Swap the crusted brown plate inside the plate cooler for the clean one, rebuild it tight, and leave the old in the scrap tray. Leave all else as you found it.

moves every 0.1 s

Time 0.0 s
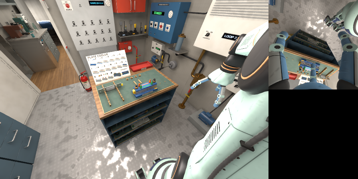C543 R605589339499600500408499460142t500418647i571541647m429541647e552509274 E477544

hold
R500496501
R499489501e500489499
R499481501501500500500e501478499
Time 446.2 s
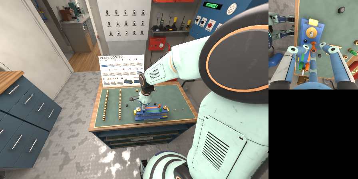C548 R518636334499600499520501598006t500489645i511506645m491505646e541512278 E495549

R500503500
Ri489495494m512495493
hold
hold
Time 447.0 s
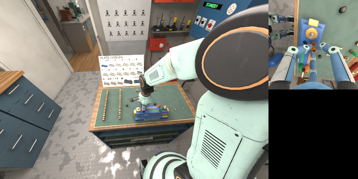C548 R518638334499600499520501598008t500489646i512507646m490506646e541513279 E495549

R499505500i486493492m515493491
R499506500i485493492m516493491
Rt500512494i483492490m518492489
Rt500514493i481491489m520491488
Rt500514492i480490488m521490487
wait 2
R500503501
R500500501
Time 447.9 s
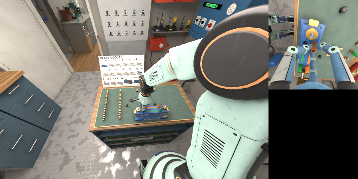C548 R518639334499600499520501598008t500489646i512507646m489505646e540513280 E495549

R500498501
R500497501
hold
R500497500
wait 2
Rt500507496i489495494m511495494
Rt500501500i499500500m501500500
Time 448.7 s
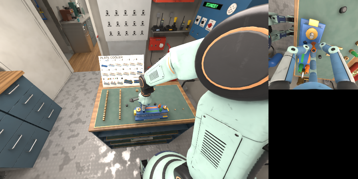C548 R518638334500600499520501598009t500488646i512507646m489505646e541513279 E495549

Rt500498500i502501500m498501500
Rt500496500i503502500m497502500
R500499500t500492499i506504499m493505499
Rt500492500i506504500
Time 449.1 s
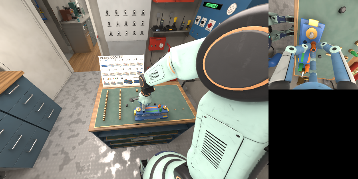C548 R518638334499600499520501598018t500483646i516509646m485508647e541513279 E495549

Rt500495500i503502500
hold
hold
hold
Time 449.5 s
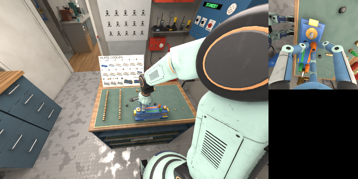C548 R518638334499600499520501598028t500478646i519511646m481511646e541513279 E495549

R500492500
R500484503
R501483514500498500500
R502488528500496500500
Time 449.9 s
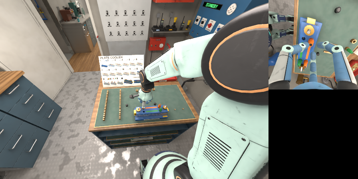C548 R518632339499600499518501598028t500478646i519511646m481511646e542512278 E495549

R502494540500495500500
R502499547500494499500
R503501549500493499500
R503501550501493500500
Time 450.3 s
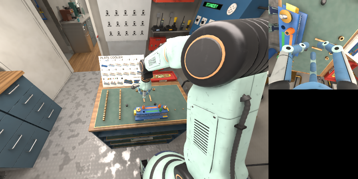C548 R520631358500600499509501600028t500478646i519511646m481511646e540518289 E495549

R503500550501493500500
R503500549501493500500
R503501549501493500500
R503503548501493500500
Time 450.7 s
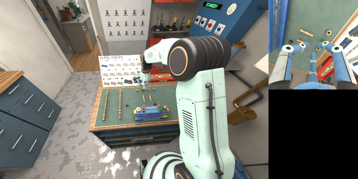C548 R521631380500600499498501600028t500478646i519511646m481511646e539529304 E495549

R502508542501494500500
R502514534501495500500
R501521523501496500500
R501527513
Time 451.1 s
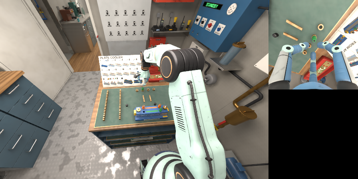C548 R521636392500600499492501600028t500478646i519511646m481511646e538541315 E495549

R500528506
R500524502
R500514500
hold
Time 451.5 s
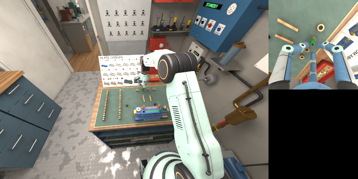C548 R522646394500600499491501600028t500478646i519511646m481511646e538546319 E495549

hold
hold
hold
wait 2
R500510499
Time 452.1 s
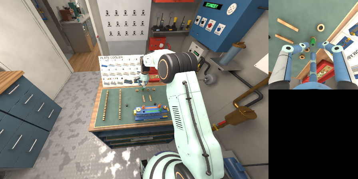C548 R522646394500600500491500600028t500478646i519511646m481511646e538546319 E495549

R499519499
R499519499
R500512500
R501506500
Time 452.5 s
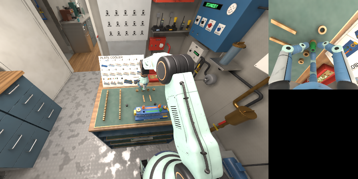C548 R521653394500600500491500600028t500478646i519511646m481511646e537548320 E495549

hold
R500501499
hold
Rt500504501i497498501m504498501
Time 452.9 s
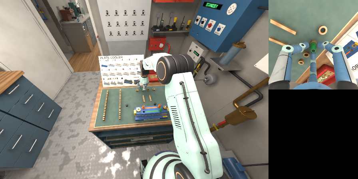C548 R521654394500600500491500600027t500478646i519511646m481511646e537549321 E495549

hold
Rt500504500i496498500m504498500
Rt500506500i495497500m505497500
Ri495497500m505497500
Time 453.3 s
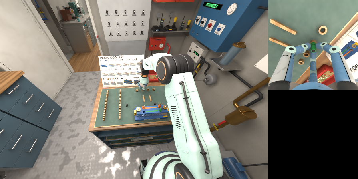C548 R521654394500600500491500600016t500485647i514508647m486508647e537549321 E495549

Rt500505500i495497500m505497500
Rt500506500i495497500m506497500
Rt500504498i495497497m506497497
Rt500510494i487493491m513492491
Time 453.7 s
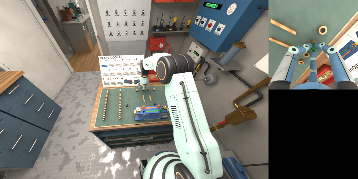C548 R521654394500600500491500600011t500487647i512507647m488507648e537549321 E495549

Rt500515491i480489486m520488486
Rt500516491i479489486m521488486
Ri480489487
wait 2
R500496501
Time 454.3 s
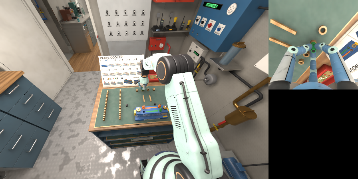C548 R521654394500600500491500600009t500488646i511506646m489506647e537549321 E495549

R500492501
R500490500
R500490500
R500490500
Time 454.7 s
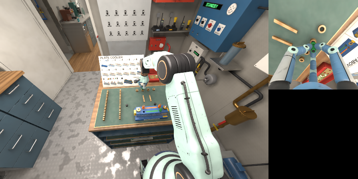C548 R522650394500600500491500600009t500488646i511506646m489506647e537547320 E495549

R500487500
R500477500
R500467500
R500460499
